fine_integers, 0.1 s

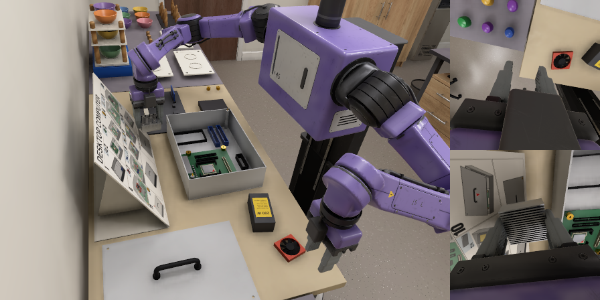R 483 -202 133, 0 0 -100, -100 -3 0, 59. L 280 420 170, 0 0 -100, -7 -100 0, 40. Base. Camera 652 685 740, -35 -70 -62, -92 39 8
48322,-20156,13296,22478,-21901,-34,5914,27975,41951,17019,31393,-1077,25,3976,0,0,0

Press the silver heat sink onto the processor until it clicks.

48673,-15262,13927,22417,-21985,-37,4916,27986,41985,17008,31368,-1100,24,3976,-1,-2,0
